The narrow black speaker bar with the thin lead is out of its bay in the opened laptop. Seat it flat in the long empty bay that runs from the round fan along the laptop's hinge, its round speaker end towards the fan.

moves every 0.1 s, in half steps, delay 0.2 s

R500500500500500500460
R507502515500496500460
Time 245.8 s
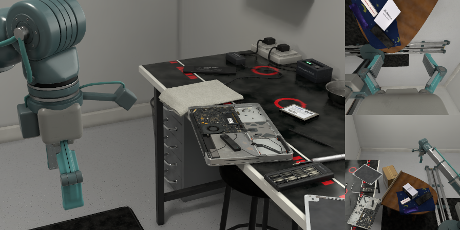C525 R460590396500600500539500408096e440542408

R521506538500488500460
R540514573500478500460
R557520604500468500460
R569526627500460500469
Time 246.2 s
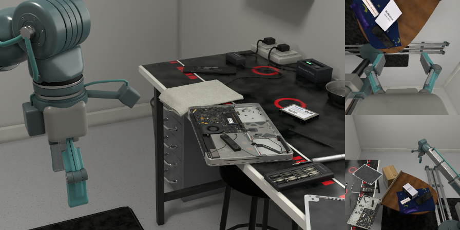C525 R462591400500600500543500410079e441542410

R575526636500458500500
R578528638500456500500
R577528638502458500500
R576528638502456500500
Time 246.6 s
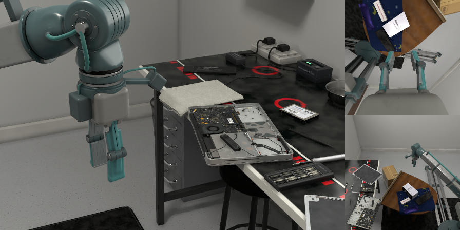C525 R474595421500600500562500421042e450545427

R576528638502458498500
R576530638500456498500
R576530638500458498500
R576530638500456500500
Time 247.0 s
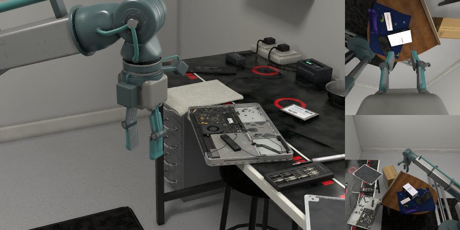C525 R487600445500600500580500440042e462549447

R575530636502458500500
R575534636502456500500
R575534636502458500500
R573534636500456500500
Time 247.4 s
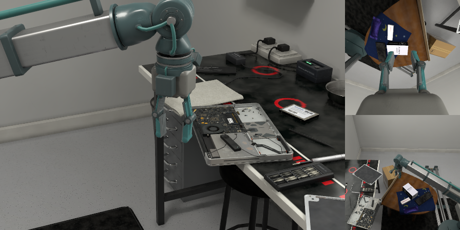C525 R500605469500600500593500462042e474554468

R575536636500458500500
R575540636500456500500
R575540636502458500500
R573542634502458498500
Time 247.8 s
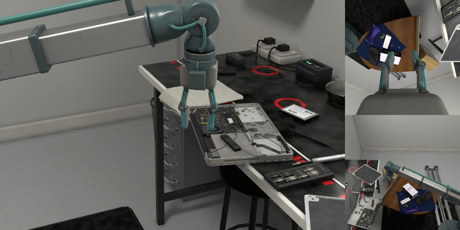C525 R513611492500600499599500487042e487559489

R573544634502458498500
R571548635502456498500
R571554633500456500500
R564560619500460500500
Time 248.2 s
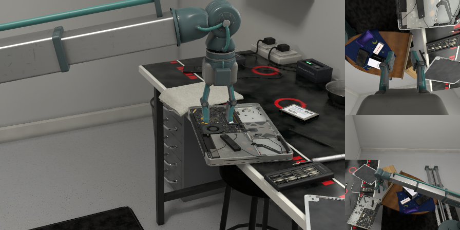C525 R526619515500600500599500513042e499565510

R556560600500464500500
R540554571502472500500
R524544544502480500500
R512532523
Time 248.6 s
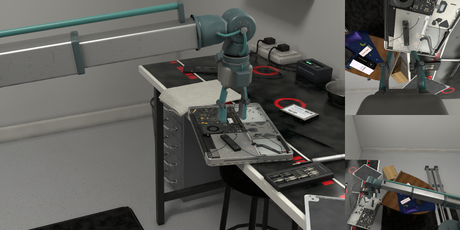C525 R536629535500600500593500536042e511573529

R505520510500494498500
R502510502
hold
hold
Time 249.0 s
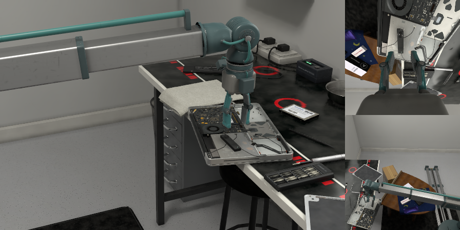C525 R539634540500600500591500542042e514579534

hold
R500500500
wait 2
R494516502502502502500
R491534507504506502500
R487554509504506504500
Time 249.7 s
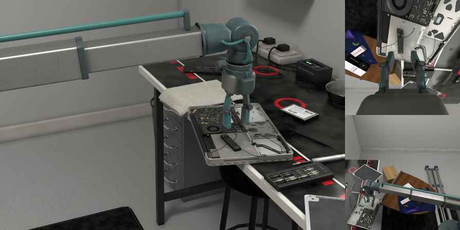C525 R539634540500600500590500543042e514579534

R489560509504506502500
R491554507504504502500
R494542504502504502500
R496524502
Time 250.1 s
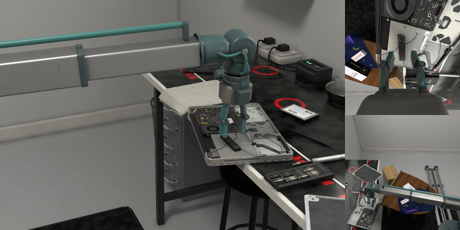C525 R537643541499600502592500540042e513586534

R500514502
R500508500
hold
hold
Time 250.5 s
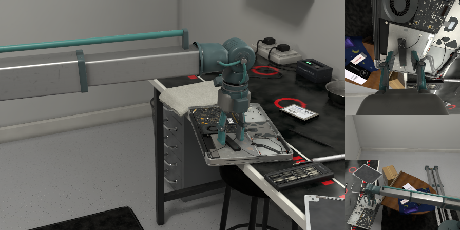C525 R536647541498600503592501538042e513591534

R500502500
hold
hold
R500500500500500500469
hold
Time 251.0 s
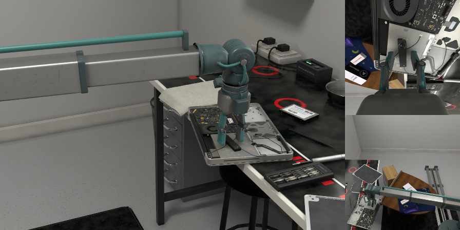C525 R536648541498600503592501538042e513592534

hold
hold
hold
hold
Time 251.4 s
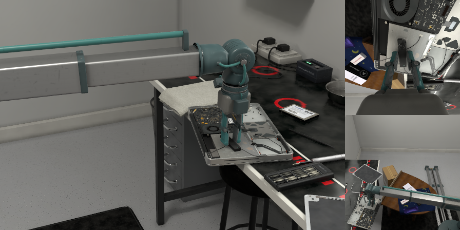C525 R536648541498600503592501538019e513592534

hold
hold
hold
hold
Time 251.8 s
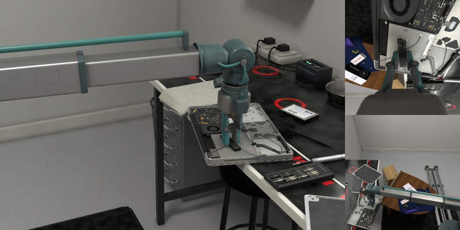C525 R536648541498600503592501538018e513592534

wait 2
R496490502
R488480503500502500500
R473474508500510498500
R455478514500520498500
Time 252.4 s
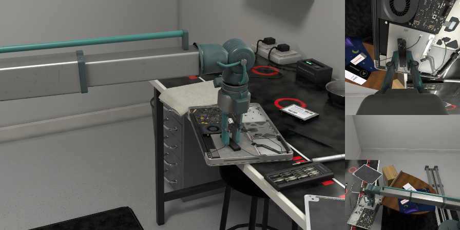C525 R536647542498600503592501538018e513592534

R443488519500530498500
R439500519498536500500
R451510516498532500500
R465518511498524500500
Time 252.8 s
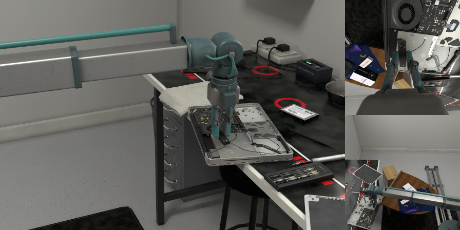C525 R528644544500600503596499527018e506588536

R480516506
R490512503500506500500
hold
R500504500
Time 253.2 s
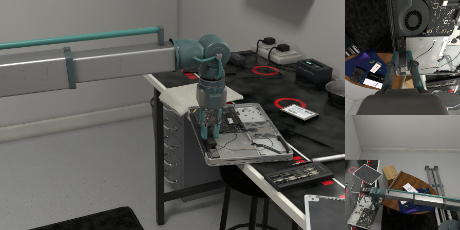C525 R522646546500600502599500513018e498590538

hold
hold
hold
hold
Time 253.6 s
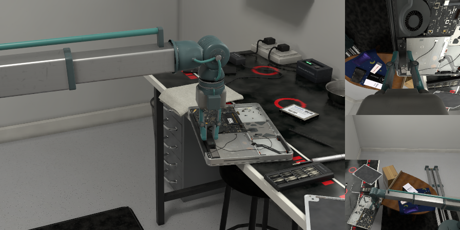C525 R522647546500600502599500513018e498591538

hold
hold
hold
hold
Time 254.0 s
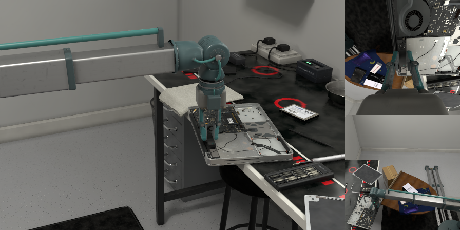C525 R522647546500600502599500513018e498591538

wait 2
R500502500
R500506500
R500510500
R500510500
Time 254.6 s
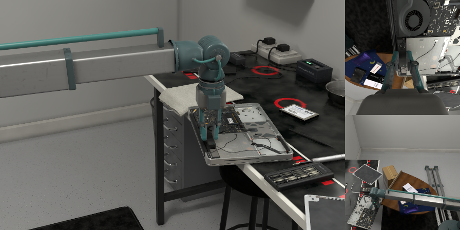C525 R522647546500600502599500513018e498591538

R500508500
R500506500
hold
hold
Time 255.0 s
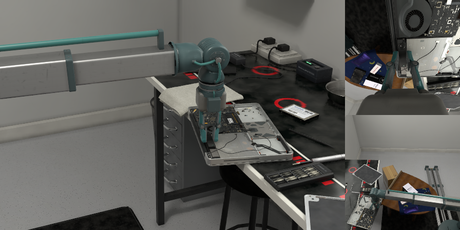C525 R522649546500600502599500513018e498592538

hold
hold
hold
R500500500498500500514
